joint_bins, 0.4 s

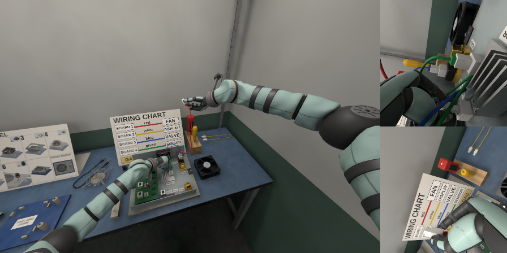R joints 100 42 -83 69 -65 40 -67, 644 38 409, 19 98 0, 42 -9 -90, 1, tips 13 28 104, 14 46 106, 6 38 53. L joints 31 30 -29 82 47 -35 -25, 607 165 55, 59 7 -81, -51 81 -30, 0, tips 6 -31 103, 14 -47 105, 6 -38 52. Torso joints 295. Base. Camera 124 3 642, 82 3 -57, 3 -100 0

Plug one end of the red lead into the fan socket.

128 128 128 128 128 128 129 0 128 128 128 128 128 128 128 128 128 121 123 136 131 118 134 133 0 128 128 128 128 128 128 128 128 128 128 128 128 128
